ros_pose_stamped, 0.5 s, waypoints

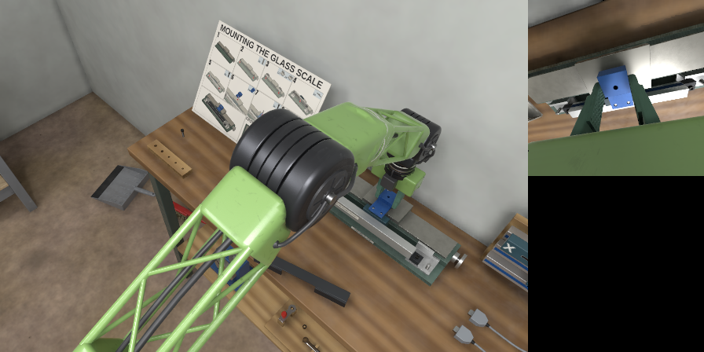R 1046 -300 950, 0 0 -100, -27 -96 0, 39. Base. Camera 334 -313 1851, 55 29 -78, 46 -89 0
pose: {position: {x: 1.0457, y: -0.2996, z: 0.9496}, orientation: {x: 0.990, y: -0.139, z: 0.001, w: 0.001}}
gripper: {position: 0.0392}
base: {forward: 0.0000, left: 0.0000, turn_left: 0.000}

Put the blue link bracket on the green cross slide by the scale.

pose: {position: {x: 1.0456, y: -0.2995, z: 0.9445}, orientation: {x: 0.990, y: -0.143, z: 0.002, w: 0.001}}
gripper: {position: 0.0296}
base: {forward: -0.0002, left: -0.0004, turn_left: -0.001}
